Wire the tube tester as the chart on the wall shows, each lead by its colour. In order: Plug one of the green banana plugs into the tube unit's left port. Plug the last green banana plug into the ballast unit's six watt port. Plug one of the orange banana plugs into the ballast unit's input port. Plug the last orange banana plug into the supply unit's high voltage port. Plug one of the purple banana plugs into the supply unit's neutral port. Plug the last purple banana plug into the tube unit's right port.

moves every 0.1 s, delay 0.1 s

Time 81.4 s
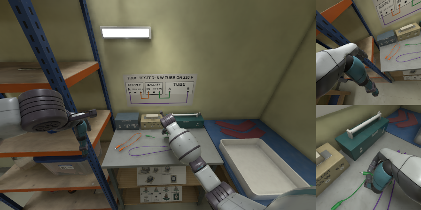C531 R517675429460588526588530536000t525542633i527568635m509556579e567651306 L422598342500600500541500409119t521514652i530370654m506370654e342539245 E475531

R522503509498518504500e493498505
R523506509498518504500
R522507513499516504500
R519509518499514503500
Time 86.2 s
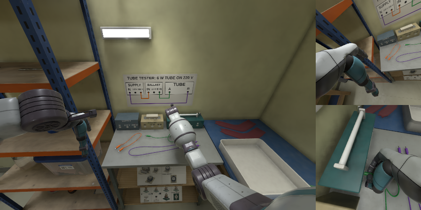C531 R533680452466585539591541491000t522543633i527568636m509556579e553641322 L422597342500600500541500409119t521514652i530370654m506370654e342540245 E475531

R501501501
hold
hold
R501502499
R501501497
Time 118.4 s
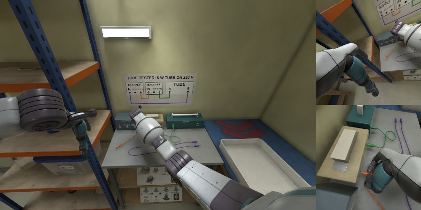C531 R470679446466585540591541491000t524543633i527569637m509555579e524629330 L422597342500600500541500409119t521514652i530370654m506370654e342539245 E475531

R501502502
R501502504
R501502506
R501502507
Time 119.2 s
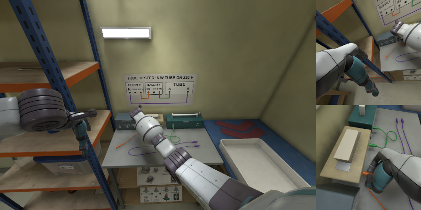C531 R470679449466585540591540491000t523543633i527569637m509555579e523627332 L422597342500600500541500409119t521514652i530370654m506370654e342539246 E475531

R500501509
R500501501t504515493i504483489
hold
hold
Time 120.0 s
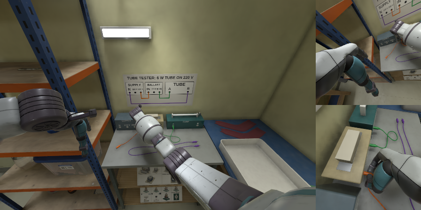C531 R470679449466585540591540491000t523543633i527569637m509555579e522627332 L422597342500600500541500409119t521514652i530370654m506370654e342539245 E475531

R500501498
hold
hold
Rt502512494i503487492
Rt501504498i501495498
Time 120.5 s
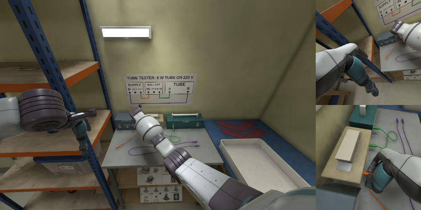C531 R470679449466585540591540491000t523543633i527569636m509555579e523627332 L422597342500600500541500409119t521514652i530370654m506370654e342539245 E475531

Rt500499500i499500500
Ri499501500
R500501499t499499500i499502500
Rt500499500
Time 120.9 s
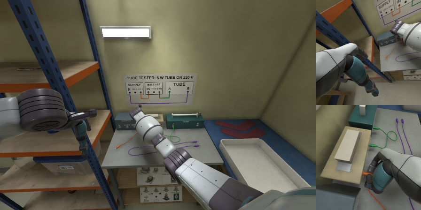C531 R470679448466585540591540490000t523542633i527569637m509555579e523627332 L422597342500600500541500409119t521514652i530370654m506370654e342539245 E475531

Rt500497500i499503500
R500500500t500493500i499509499m500499504
Rt500489500i498514498m500499508
Rt501494500i499509499m500498509
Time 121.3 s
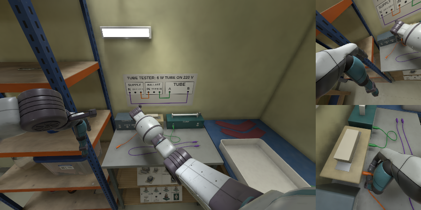C531 R470680448466585540591540490008t523537633i526576636m509555581e523627332 L422597342500600500541500409119t521514652i530370654m506370654e342539245 E475531

Rt501499501i500503500m500500508
Rt501503500m500500506
Rt500503500 L500500500
Ri500499500
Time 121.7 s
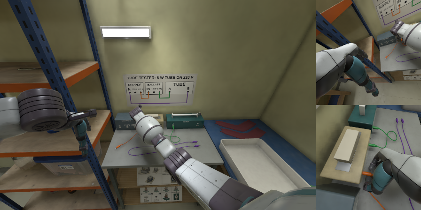C531 R470680448466585540591540490013t524534633i526582635m509554591e523627332 L422597342500600500541500409119t521514652i530370654m506370654e342539245 E475531

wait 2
R501497499
R504488492
R508480485500499500500
R507478480500494499500
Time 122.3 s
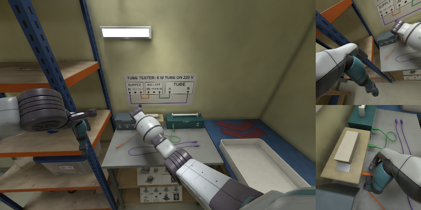C531 R471677447466585540591540490011t524536633i526581635m509554592e524628331 L422597342500600500541500409119t521514652i530370654m506370654e343539245 E475531

R504479478500488498500
R500485480500484497500
R495491482500482497500
R491494486500481497500e519506498
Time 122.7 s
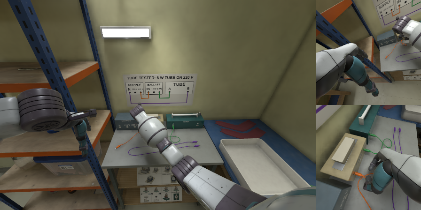C531 R472668438463586535592538505011t524536633i526581635m509554592e532635327 L422597342500600500541500409119t521514652i530370654m506370654e342539245 E475531

R489497488500481497500m499500501e517503499
R488497490501481497500e514503499
R487498489501482498500e513503498
R487500489501482498500
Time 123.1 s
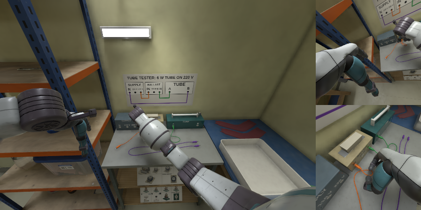C531 R468666432459588525589533531011t524536633i526581635m508554593e539637326 L422597342500600500541500409119t521514652i530370654m506370654e342539245 E475531

R488498491502481498500
R488498492502481498500
R489499493502482499500
R488499495502482499500
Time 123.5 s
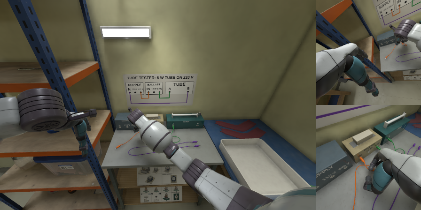C531 R462666427457589515578528555011t524536633i526581635m508554593e545638325 L422597342500600500541500409119t521514652i530370654m506370654e342539245 E475531

R488499495502482499500
R489499495503481499500
R489500495503481499500e514497504
R489500494503482499500e513496504
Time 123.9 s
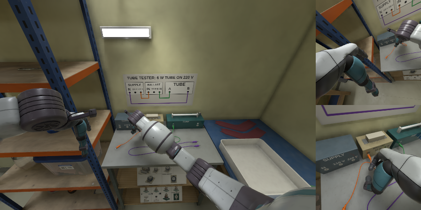C531 R457666424456590506561524576011t524536633i526581635m508554593e549638326 L422597342500600500541500409119t521514652i530370654m506370654e342539245 E475531

R489500494503482500500e512497503
R488501494502482500500
R488502495502482500500
R488500497503482501500
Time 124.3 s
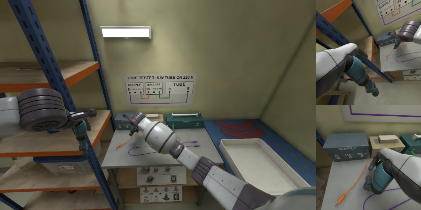C531 R451666421458591498538520590011t524536633i526581635m508554593e554636327 L422597342500600500541500409119t521514652i530370654m506370654e342539245 E475531

R489500496503481501500
R488501495503481501500
R488501496503482501500
R488502495503482501500
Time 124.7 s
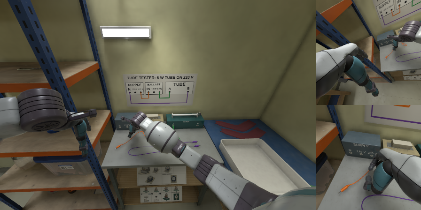C531 R446666419460591490511515598011t524536633i526581635m508554593e557635329 L422597342500600500541500409119t521514652i530370654m506370654e342539245 E475531

R488502495503482501500e507493506
R488503495503482502500
R488503496502482502500
R487505495502482502500
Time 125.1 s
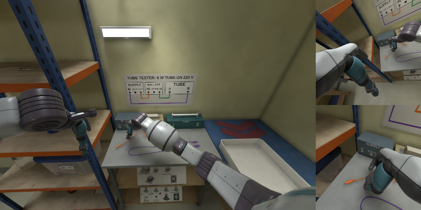C531 R441667416462591484483510598011t524536633i526581635m508554593e559632331 L422597342500600500541500409119t521514652i530370654m506370654e342539245 E475531

R486505495502482502500
R486507495502482503500
R486507495502482503500
R486509494502482502500
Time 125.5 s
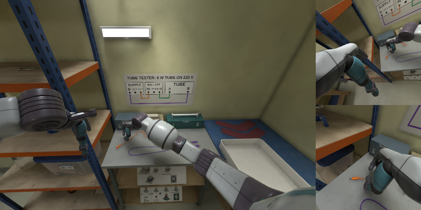C531 R435670413466591477457506590011t524536633i526581635m508554593e557629334 L422597342500600500541500409119t521514652i530370654m506370654e342539245 E475531

R486510494502483503500
R488513495502484503500
R492516496501486502500
R495518497500490502500
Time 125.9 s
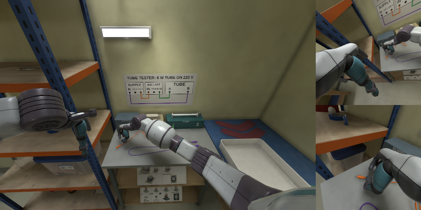C531 R429674411470591472435502576011t524536633i526581635m508554593e553628335 L422597342500600500541500409119t521514652i530370654m506370654e342539245 E475531

R497519498500493501500
R499513498
hold
hold
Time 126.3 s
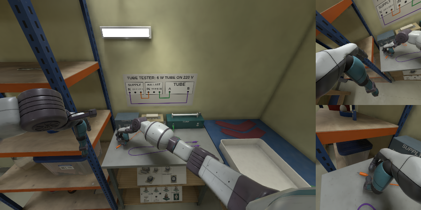C531 R428681409472591469426500568011t524536633i526581635m508554593e549628335 L422597342500600500541500409119t521514652i530370654m506370654e342539245 E475531

hold
R493504496500500501500
R486508493500499501500
R488511493
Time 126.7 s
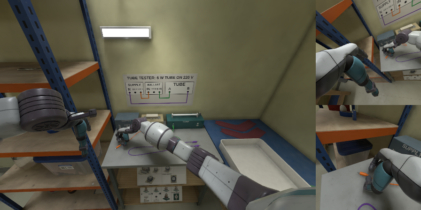C531 R427682409471591469427500568011t524536633i526581635m508554593e548629335 L422597342500600500541500409119t521514652i530370654m506370654e342539245 E475531

R493510496
R498510498
R500509499
R501506501
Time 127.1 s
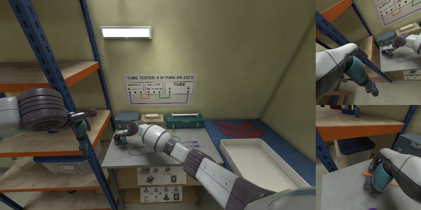C531 R423686407471591469426500567011t524536633i526581635m508554593e545630333 L422597342500600500541500409119t521514652i530370654m506370654e343539245 E475531

R501504501
hold
R500502500
Rt500501501i500498500
Rt500504501i501495500
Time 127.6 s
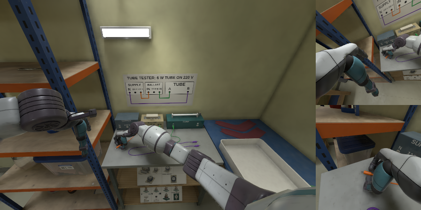C531 R424688407471591469426500567011t524536633i526581635m508554593e545630333 L422597342500600500541500409119t521514652i530370654m506370654e342539245 E475531

hold
Ri501495500
Rt499502500i500495500
Rt499502500i500495500
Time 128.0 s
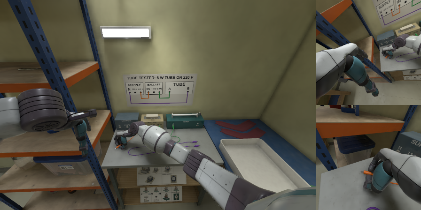C531 R424688407471591469426500567005t525539633i527576635m508554593e545630333 L422597342500600500541500409119t521514652i530370654m506370654e342539245 E475531

Rt499503500i500495500
Rt499503500i500495500
Rt499504500i500498500
Rt499500500i500499499m500500499
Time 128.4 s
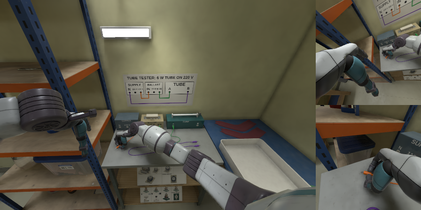C531 R424688407471591469426500567001t525541633i527571636m508554593e545630333 L422597342500600500541500409119t521514652i530370654m506370654e342539245 E475531

Rt500502498i501497497m501500497
Rt500504498i501495497m501499496
Rm500500496
Rt500505499i501495498m500500496
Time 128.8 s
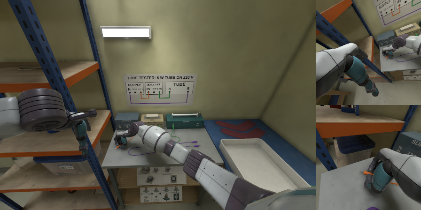C531 R424688407471591469426500567000t525542632i527570635m509554590e545630333 L422597342500600500541500409119t521514652i530370654m506370654e342539245 E475531

Rm500500496
Rm500500496
Rm500500496
R500497501
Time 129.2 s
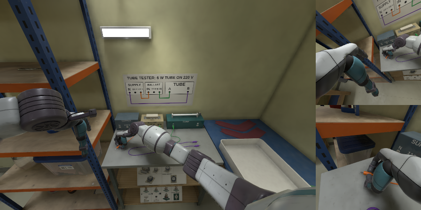C531 R424688407471591469426500567000t525542633i528569635m509554585e545630333 L422597342500600500541500409119t521514652i530370654m506370654e342539245 E475531

R500489502m500500496
R502482503500503500500t501504499i500497499e508494505
R504482504500509499500t501502500i500498500m500501498e514497503
R507486505499514499500t501502499m500501500e515502499
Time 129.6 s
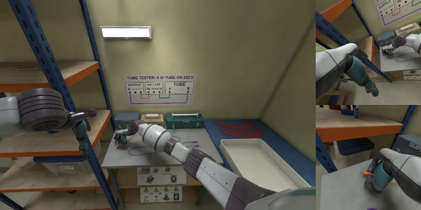C531 R424684408471591469427500569000t524542633i528569635m509554581e547629334 L422597342500600500541500409119t521514652i530370654m506370654e343539245 E475531

R508489504499516499500t501503499i501497499m500501501
R508487507499518499500t501504498i501496498
R508488506499519499500i501495498m500501499
R508492505499519499500t501505498
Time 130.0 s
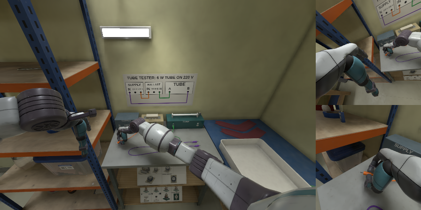C531 R427677411466591476446502584000t524542633i528569636m509555581e552630333 L422597342500600500541500409119t521514652i530370654m506370654e342539245 E475531

R508492506499519499500i501495497m500501498
R507493507499519499500t501506498
R507494506499519499500i501494497m500500499
R507495505499519499500t501507498
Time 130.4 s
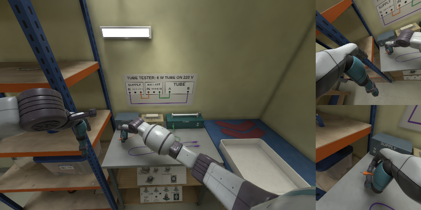C531 R430674414460591485472504596000t524542633i528569635m509556579e553634329 L422597342500600500541500409119t521514652i530370654m506370654e342539245 E475531

R507495506499519499500
R507497506499519499500
R506496505499519499500
R507497505499519498500
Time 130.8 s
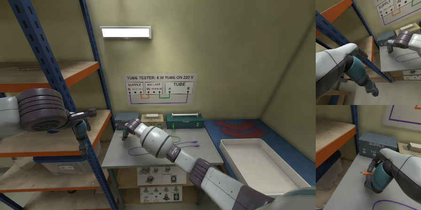C531 R434671417457590495500506600000t524543633i528569636m509556579e550638325 L422597342500600500541500409119t521514652i530370654m506370654e342539245 E475531

R507497505498519499500e486502496
R507497505498519499500e486501497
R507497506499519499500e483501497
R506499506499519499500e481501497
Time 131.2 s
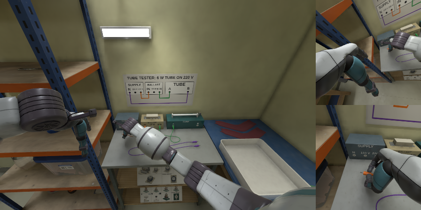C531 R437669420457590505529509595000t524543633i528569636m509556579e545639324 L422597342500600500541500409119t521514652i530370654m506370654e342539245 E475531

R506499507498519499500
R506499507498519499500
R506500507498519499500
R505501506499519500500
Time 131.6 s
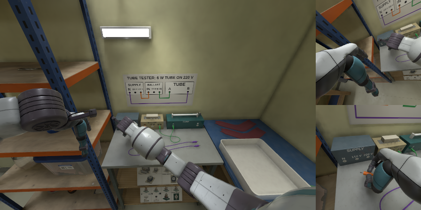C531 R440668424460590515555511583000t524543633i528569636m509556579e537640322 L422597342500600500541500409119t521514652i530370654m506370654e342539245 E475531

R505501507499519500500
R506502507498519499500
R506502508498519500500e478491504
R506505509499519500500e479490504
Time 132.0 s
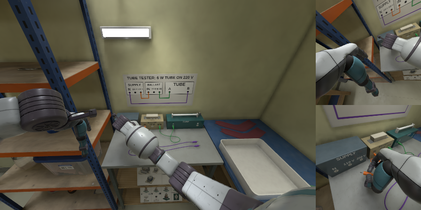C531 R443668427465590524576513564000t524543633i528569636m509556579e527638322 L422597342500600500541500409119t521514652i530370654m506370654e342539245 E475531

R504506509499519500500e476489504
R503508508499519500500
R502508509499519500500
R503508511499519500500t502506497
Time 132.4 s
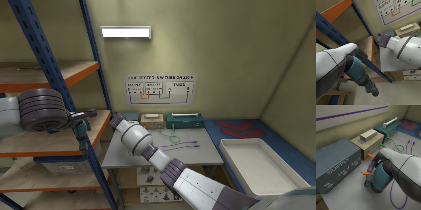C531 R446671432471590532591515540000t524543634i528569636m509556579e518634323 L422597342500600500541500409119t521514652i530370654m506370654e342539245 E475531

R502508512499519501500
R502510511499518501500e476476511
R501510511499516500500e481473515
R502511511500513500500e485472516
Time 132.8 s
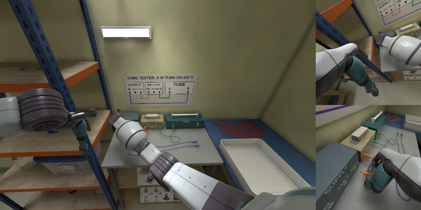C531 R448675437479590537598517512000t525543633i528569636m509556579e507625327 L422597342500600500541500409119t521514652i530370654m506370654e342539245 E475531

R502513512500509500500e488473515
R502510511500505501500e491478512
R501505505e496490505
R500500501e499498501
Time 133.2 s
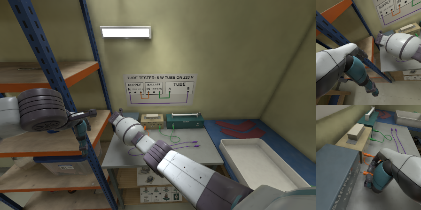C531 R449680442485590540598518498000t525543633i528569636m509556579e501614333 L422597342500600500541500409119t521514652i530370654m506370654e342539245 E475531

Ri500495498
Rt501504499i500497499
Rt500503499m500499502
Rm500499503
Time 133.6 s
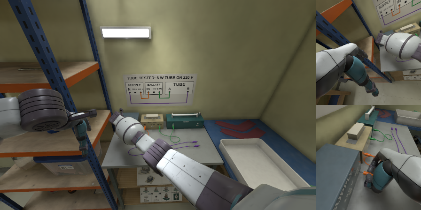C531 R449680443484590540598518498000t525543633i527569636m509556579e501614333 L422597342500600500541500409119t521514652i530370654m506370654e342539245 E475531

R500500501m500499503
R499499502m500500503
R498498503e499493505
R498499503e499492507
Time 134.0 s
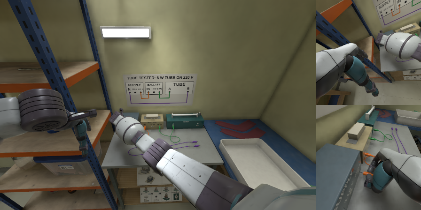C531 R449680443484590540598518498000t525543634i527569636m509555582e500613333 L422597342500600500541500409119t521514652i530370654m506370654e342539245 E475531

R500500504t501503498e499493505
R500500503e498495503
R500500503e498496502
R500501504501500500500
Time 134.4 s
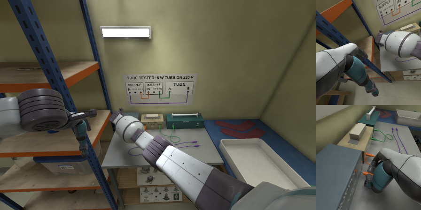C531 R448680444485590540598518498000t525542633i527569636m509555583e500610335 L422597342500600500541500409119t521514652i530370654m506370654e342539245 E475531

R500501505502500500500
hold
Rt501504499i501496498
Rm500500498
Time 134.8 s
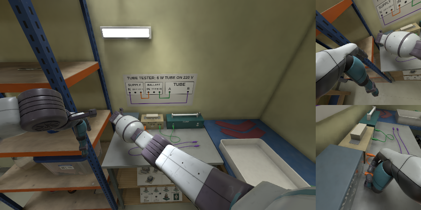C531 R448680446485590541598518498000t525542633i527569636m509555583e499609336 L422597342500600500541500409119t521514652i530370654m506370654e342539245 E475531

Rt501505498i501495497m500500497
Rt501509496i501492495m500500498
R500500502t502514493i502487492
Rt502516492i503485491m500500499
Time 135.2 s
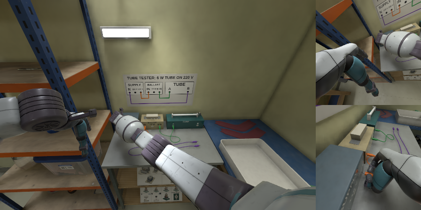C531 R448680446484590541598518498000t525543633i527569636m509555581e499609336 L422597342500600500541500409119t521514652i530370654m506370654e342539245 E475531

Rt503516492
R501500502t503517492i504484490m500501498
hold
R499501499t503513494i502486492m500501498
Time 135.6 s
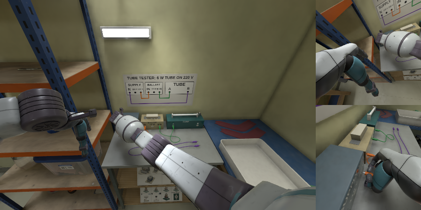C531 R448680446484590542598518498000t525543633i528569636m509555580e499609336 L422597342500600500541500409119t521514652i530370654m506370654e342539245 E475531

Ri503487492m500500499
R500501501t503515492i503485491
R500499503t502512494i502488493
R500499503t501507496i500492495m500500499
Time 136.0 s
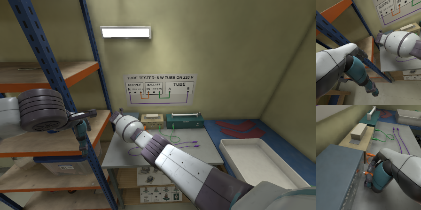C531 R448680446485590541598518498000t526543633i529569636m509556578e499608336 L422597342500600500541500409119t521514652i530370654m506370654e342539245 E475531

R500500503t501509495i500490494
R500500503t502511495i501489494m500500501
Rt503513494i502488493m500500501
R500500503t503514493i502486492
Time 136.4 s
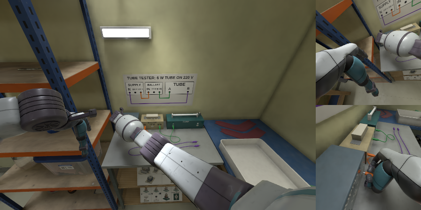C531 R448680447484590541598518498000t524543633i528569636m509556578e498607336 L422597342500600500541500409119t521514652i530370654m506370654e342539245 E475531

R500501503t503516492i503485491
R500500504t504517491i504484490
R500500504501500500500
Ri503484490
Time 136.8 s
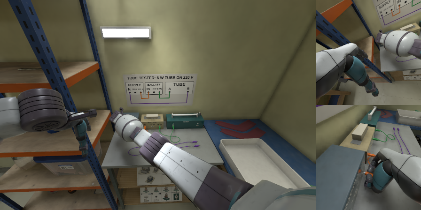C531 R448680447484590541598518498000t524543633i528569636m509556579e497606336 L422597342500600500541500409119t521514652i530370654m506370654e342539245 E475531

R501501503501500500500
hold
R500501501
R500500501499500500500
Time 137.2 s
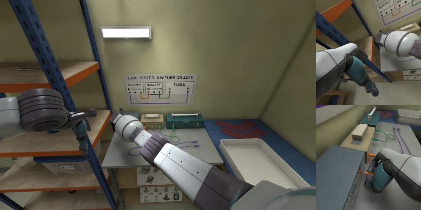C531 R448680447484589543598518498000t524543633i527569636m509556579e498607336 L422597342500600500541500409119t521514652i530370654m506370654e342539245 E475531

hold
hold
R500501501
R500501502
